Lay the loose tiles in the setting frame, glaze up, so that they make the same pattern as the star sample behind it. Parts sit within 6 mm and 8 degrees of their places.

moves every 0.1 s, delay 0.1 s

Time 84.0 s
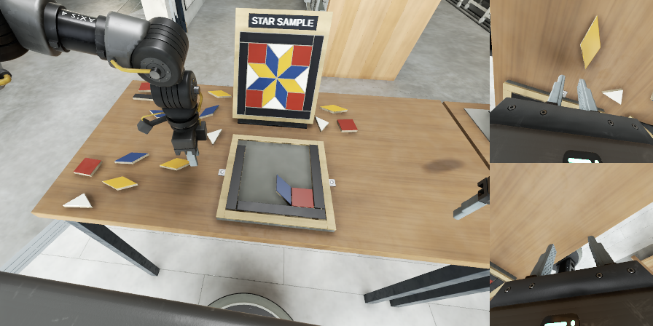C552 R624612297499600500586500448062e656531248 L471617344499600500490500600023e418526335 E508552

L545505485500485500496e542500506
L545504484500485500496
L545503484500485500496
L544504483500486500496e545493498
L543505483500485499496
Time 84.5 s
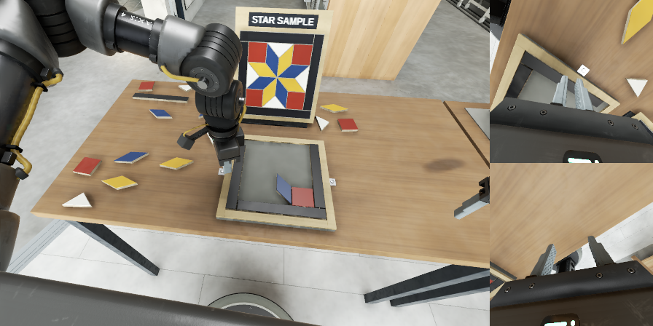C552 R623611297499600500586500448062e656531248 L493616336499600500466499594013e439525337 E508552

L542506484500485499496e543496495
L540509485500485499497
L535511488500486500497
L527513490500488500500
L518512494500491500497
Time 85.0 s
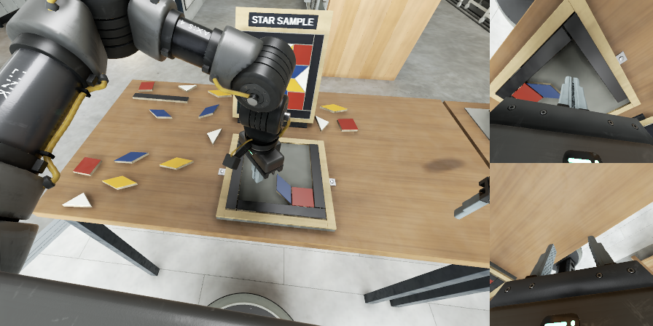C552 R623611297499600500586500448062e656531248 L512619329499600500444499583002e458526335 E508552

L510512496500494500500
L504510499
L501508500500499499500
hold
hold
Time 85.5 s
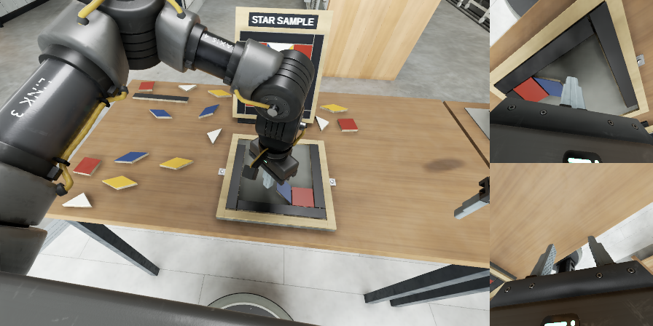C552 R624611297499600500586500448062e656531248 L516622328499600500438500579000e460529335 E508552

hold
hold
L498502500500501500500
L495500501500503500514
L487496504500507500509
L479494507500511500522
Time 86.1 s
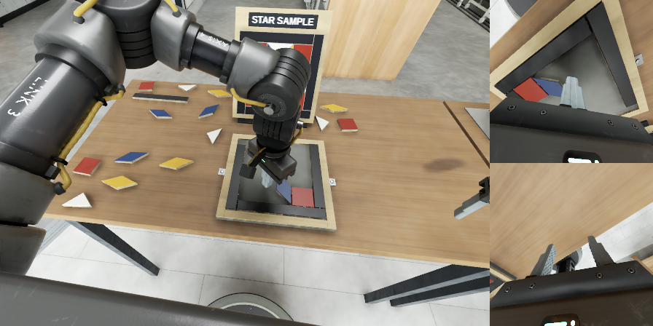C552 R623611297499600500586500448062e656531248 L514620328499600500442500581003e458528335 E508552

L467494511500514500500
L459498513500516500527e461488503
L453501516500517500500
L452503517500517500515
L451504517500517500500
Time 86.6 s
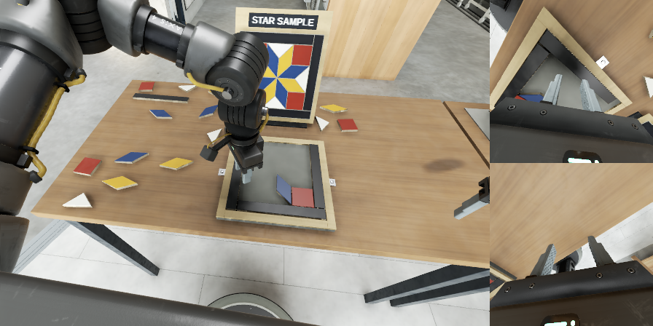C552 R624612297499600500586500448062e656531248 L495618335500600500465500594049e439524336 E508552

L452504517500517500500
L451504517500517500500e455496495
L451504517500516500500
L451504517500516500500
L452505516500516501500
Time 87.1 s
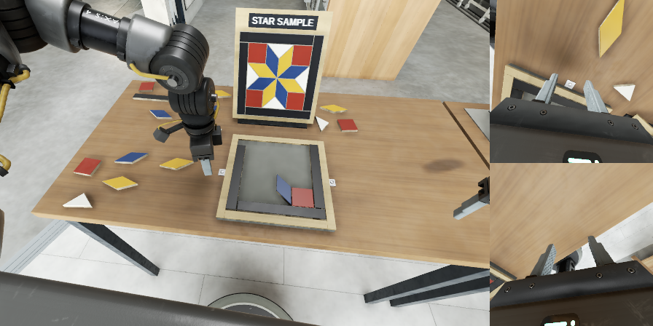C552 R624612297499600500586500448062e656531248 L471618343500600500492500600050e417523334 E508552

L452507517500517501500
L455509516500517500500e466501488
L462511513500516500500
L472511509500514500500
L483510506500510500500
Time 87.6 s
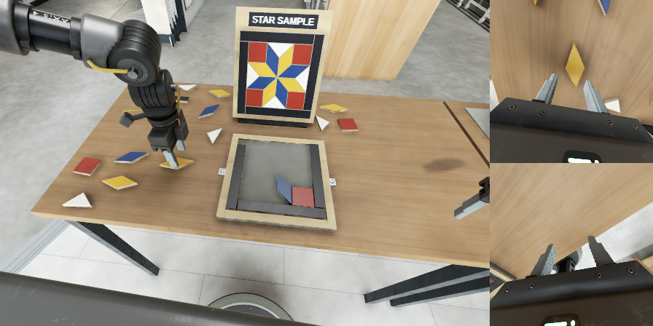C552 R624611297499600500586500448062e656531248 L451620350500600500521500598050e401523329 E508552

L491510503500505500500
L497508501
L499507500
hold
hold
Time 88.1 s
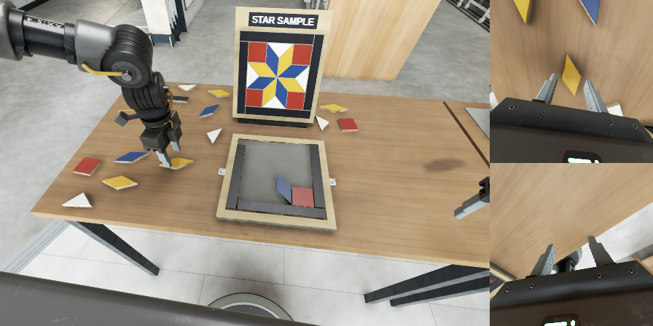C552 R624611297499600500586500448062e656531248 L449622351500600500523500597050e399525329 E508552

hold
L500505500500501500500
L500507500
L501511501
L501515501
L500517500
L499517500
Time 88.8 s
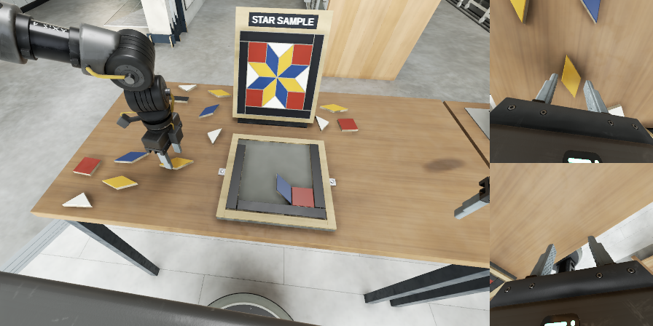C552 R624611297499600500586500448062e656531248 L449625351500600500524500597050e400527330 E508552

L500514500
L500510500
hold
hold
hold
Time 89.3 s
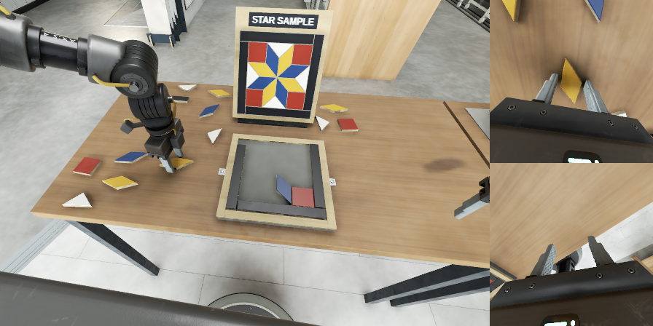C552 R624611297499600500586500448062e656531248 L449629351500600500524500597050e400529330 E508552

L500504500500500500495
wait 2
L500504499500500500495
hold
L500504500500500500495
hold
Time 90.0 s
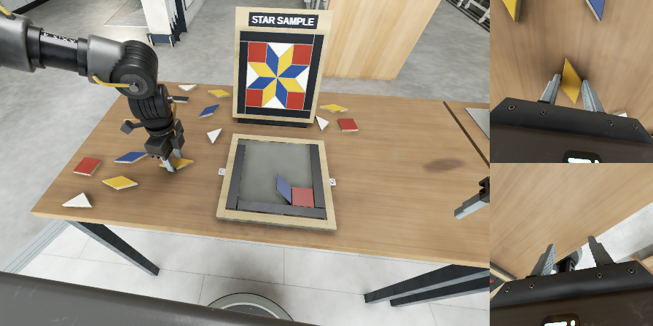C552 R624611297499600500586500448062e656531248 L449629351500600500524500597037e400529330 E508552

L500504500500500500495
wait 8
L500502500
L500500500
L500495500
L500490500
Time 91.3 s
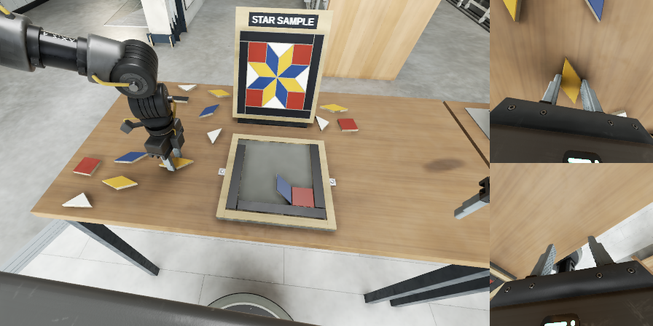C552 R624611297499600500586500448062e656531248 L449628351500600500524500597037e400529330 E508552

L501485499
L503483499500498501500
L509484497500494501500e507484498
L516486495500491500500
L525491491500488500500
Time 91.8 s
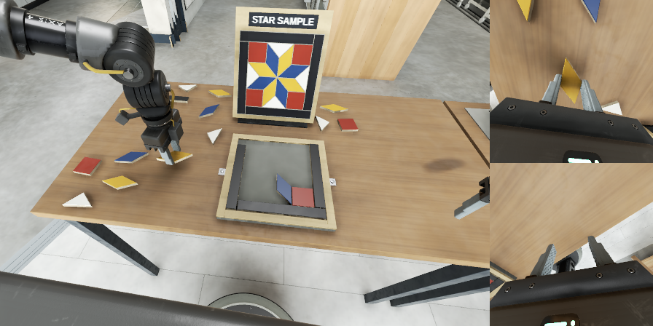C552 R624611297499600500586500448062e656531248 L451619350500600500519500598037e402522329 E508552

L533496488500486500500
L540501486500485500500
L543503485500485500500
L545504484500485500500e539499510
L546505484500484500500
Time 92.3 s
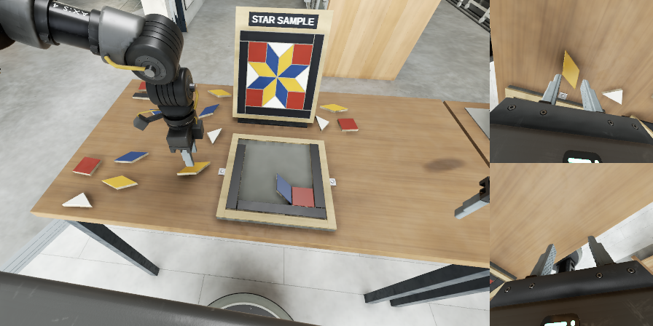C552 R624611297499600500586500448062e656531248 L469616344499600500496500600034e417521333 E508552

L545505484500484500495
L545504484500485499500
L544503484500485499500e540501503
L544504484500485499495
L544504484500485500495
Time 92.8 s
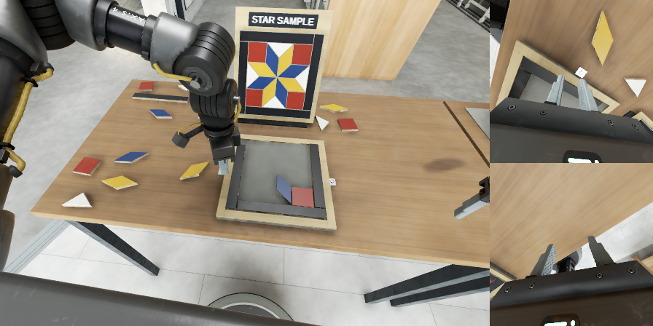C552 R624611297499600500586500448062e656531248 L491616336499600500470500595025e438522336 E508552

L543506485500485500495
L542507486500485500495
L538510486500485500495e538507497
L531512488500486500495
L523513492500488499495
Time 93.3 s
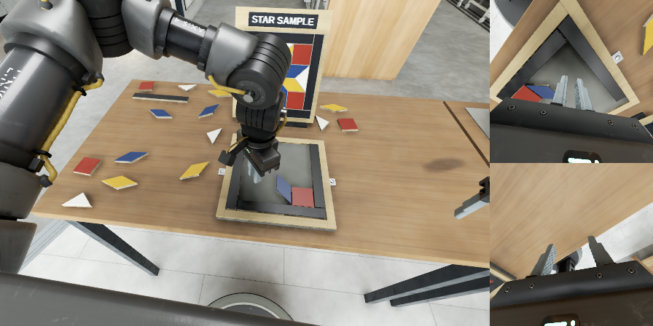C552 R623611297499600500586500448062e656531248 L510618329499600500447500585012e457526335 E508552

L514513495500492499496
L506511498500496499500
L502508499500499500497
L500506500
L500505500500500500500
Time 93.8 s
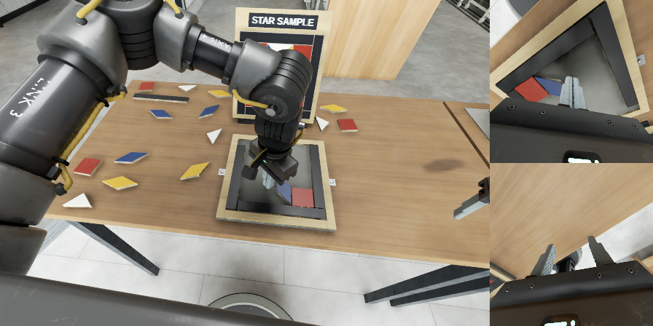C552 R624612297499600500586500448062e656531248 L516622328500600500439500579000e461529335 E508552

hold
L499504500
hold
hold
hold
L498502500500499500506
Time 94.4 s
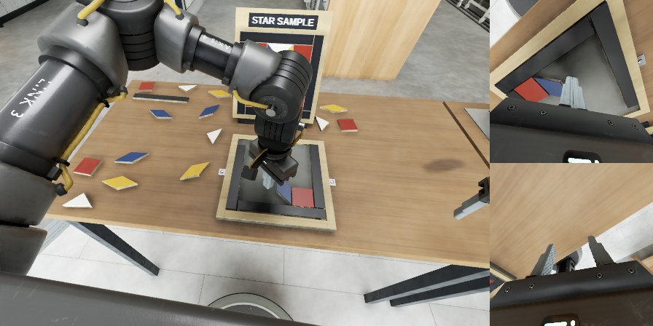C552 R624612297499600500586500448062e656531248 L516622328500600500439500579000e460529335 E508552

L494501502500498500515
L484497505500495500500
L473495508500493500518
L463495512500492500500e463491504
L456499514500492500522
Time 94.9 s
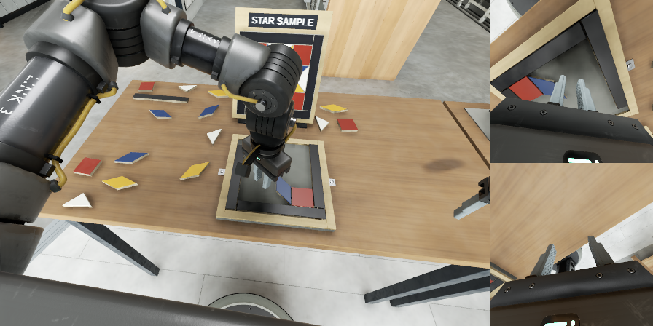C552 R623612297499600500586501448062e656531248 L508619330500600500433500574033e451527336 E508552

L453502515500491500500
L452503515500491500500
L453504515500491500500
L453504515500491500500e454498497
L453506515500491500500
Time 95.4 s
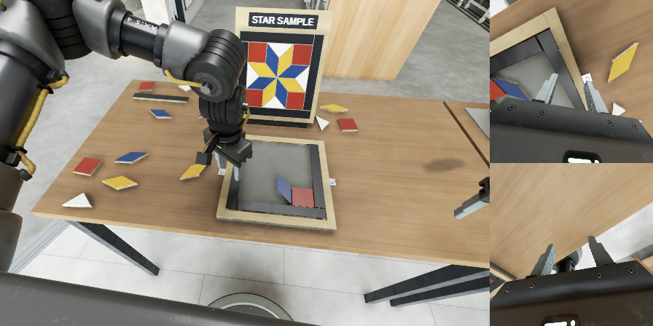C552 R624611297499600500586501448062e656531248 L486618337500600500423500564051e428526337 E508552

L453507515500492500500
L458509513500492500500
L465511511500492500500
L478511508500494500500
L489511505500496501500
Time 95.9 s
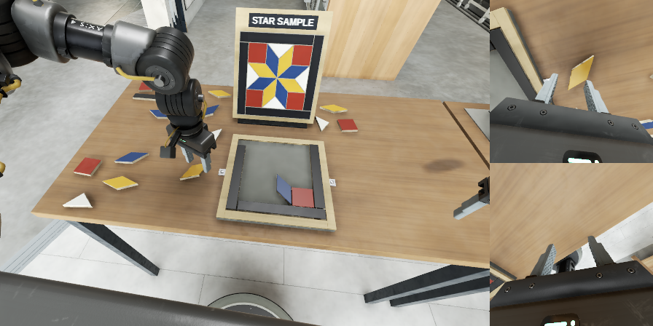C552 R624612297499600500586500448062e656531248 L466621343501600500415501552051e410529334 E508552

L496509502
L499507500
hold
hold
hold
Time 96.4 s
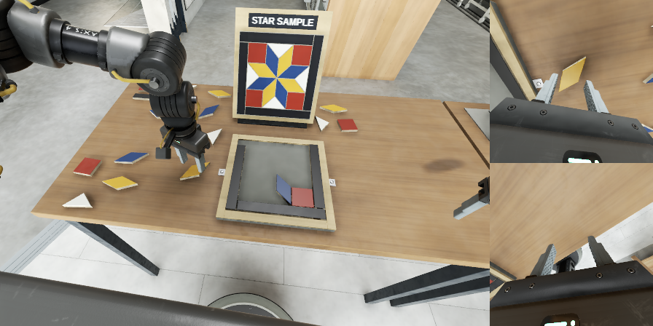C552 R624612297499600500586500448062e656531248 L464622344500600500414500550051e410530334 E508552

hold
L501505500
L501507500
L501511500501500499500
L500515500
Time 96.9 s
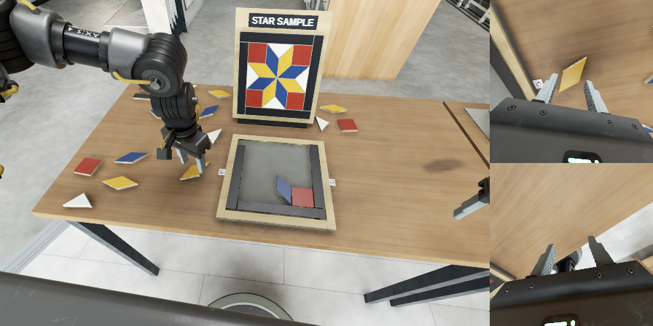C552 R624612297499600500586500448062e656531248 L465623344500600500414500550051e410531334 E508552

L500518499
L500518499e503506502
L500514500
hold
L500505500
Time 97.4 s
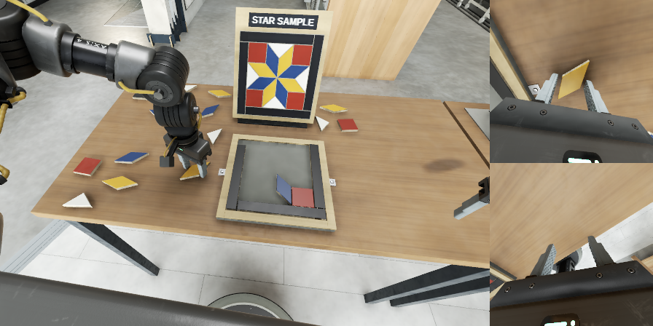C552 R623612297499600500586500448062e656531248 L465629344501600501414500551051e410534335 E508552

hold
L500505500500500500496
L500504500
hold
L500503499500500500496
hold
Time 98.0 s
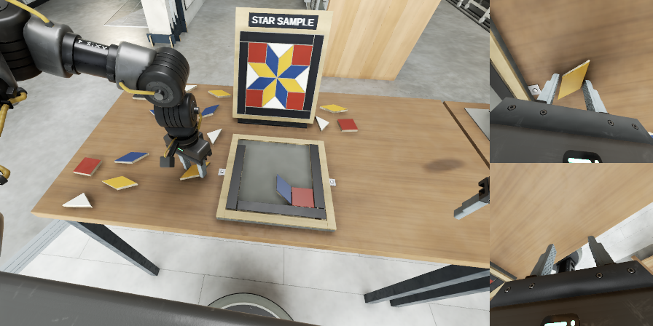C552 R624612297499600500586500448062e656531248 L465629344501600501414500551043e411534335 E508552

L500504500500500500496
hold
L500504500500500500496
hold
hold
hold
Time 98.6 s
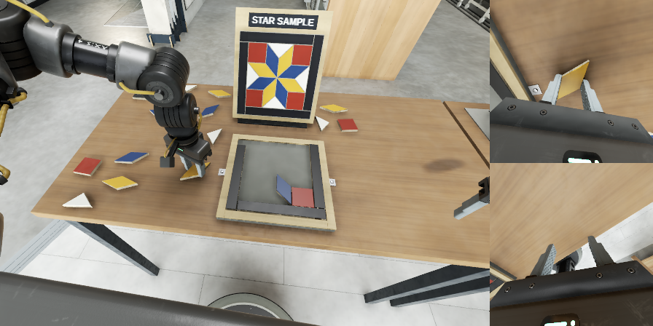C552 R624612297499600500586500448062e656531248 L465629344501600501414500550037e411534335 E508552

L500504500500500500496
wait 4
L500503500
L500501500
L500499500
L499498500
L500498500
L500500500
hold
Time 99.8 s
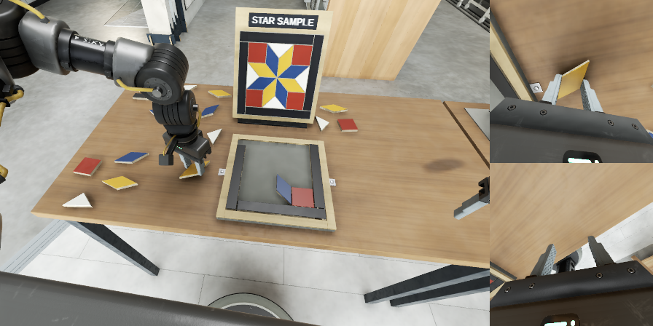C552 R624612297499600500586500448062e656531248 L465626344501600501414500550037e410532335 E508552

hold
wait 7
L500502499
L500499499
L501493500500501500500
L503489500500502500500
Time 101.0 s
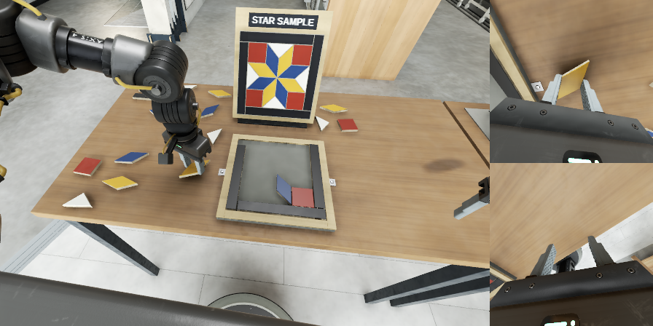C552 R624612297499600500586500448062e656531248 L465625344501600501414500551037e410531334 E508552

L507486499500506500500
L513487498500510500500
L522491497500514500500
L529496495499516500500
L536500494499517500500
